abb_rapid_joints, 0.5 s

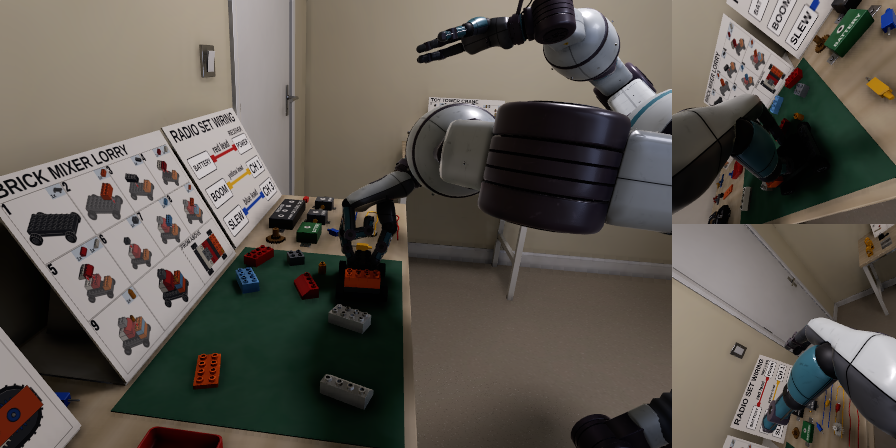R joints 112 120 -35 143 -115 75 -23, 480 -538 451, 97 7 -25, 1 -98 -22, 119, tips 21 -14 152, 30 130 154, 6 130 155. L joints 133 -4 -98 97 54 -105 80, 675 -229 59, 12 44 -89, -99 15 -6, 12, tips 20 -35 153, 23 -80 154, 9 -56 79. Torso joints 268. Base. Camera 825 539 414, -11 -93 -35, -99 11 4
T_ROB_R: MoveAbsJ [111.9,119.7,-35.5,142.8,-115.1,75.4,-23.0], vmax, fine, tool0;
T_ROB_R: g_MoveTo 119.0;
T_ROB_R: Set_thumb [21.3,-13.5,151.9];
T_ROB_R: Set_index [30.0,129.6,153.6];
T_ROB_R: Set_middle [5.7,130.3,154.5];
T_ROB_L: MoveAbsJ [133.3,-3.6,-97.8,96.8,54.1,-105.4,80.0], vmax, fine, tool0;
T_ROB_L: g_MoveTo 12.2;
T_ROB_L: Set_thumb [19.9,-35.4,152.6];
T_ROB_L: Set_index [23.1,-80.3,154.1];
T_ROB_L: Set_middle [8.9,-55.6,79.4];
Set_torso [268.2];
Set_base [0.0,0.0,0.0];

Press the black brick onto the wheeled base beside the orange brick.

T_ROB_R: MoveAbsJ [111.6,119.4,-35.4,142.4,-115.2,75.5,-23.1], vmax, fine, tool0;
T_ROB_L: MoveAbsJ [129.7,-3.3,-96.9,96.6,50.6,-106.6,78.8], vmax, fine, tool0;
T_ROB_L: g_MoveTo 0.0;
T_ROB_L: Set_thumb [24.6,-64.2,142.3];
T_ROB_L: Set_index [28.3,-50.6,143.2];
Set_torso [266.5];
Set_base [-0.1,-0.1,0.0];
